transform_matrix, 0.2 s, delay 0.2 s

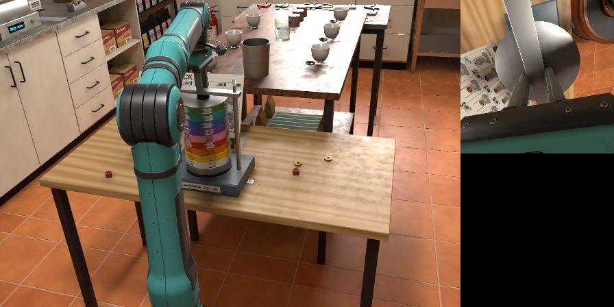R 520 337 328, 0 -2 -100, -92 -40 0, 27. Base. Camera -422 -680 876, 62 61 -49, 67 -74 -6
matrix: 0.399 -0.917 0.004 0.520 -0.917 -0.399 -0.015 0.337 0.016 0.002 -1.000 0.328; gripper: 0.027
base: 0.000 0.000 0.000

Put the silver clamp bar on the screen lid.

matrix: 0.399 -0.917 -0.004 0.521 -0.917 -0.399 0.000 0.338 -0.001 0.004 -1.000 0.327; gripper: 0.044
